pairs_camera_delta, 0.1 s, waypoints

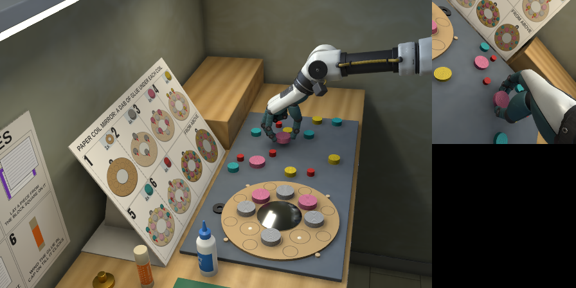R 178 -24 1233, 10 85 52, -99 4 13, 34, tips 15 22 124, 24 70 125, 6 71 125, -10 41 58, -21 40 53. Base. Camera 684, -7 -85 -53

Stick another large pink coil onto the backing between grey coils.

position x=+0 y=+1 z=-16 rotation rx=+0.2 ry=+1.0 rz=+0.6 grip=-14 thumb thumb_x=+1 thumb_y=+11 thumb_z=-2 index index_x=-1 index_y=-6 index_z=-1 middle middle_x=+0 middle_y=-4 middle_z=-1 ring ring_x=+0 ring_y=+0 ring_z=+0 little little_x=+0 little_y=+0 little_z=-1 | base forward=+0 left=+1 turn_left=+0.1
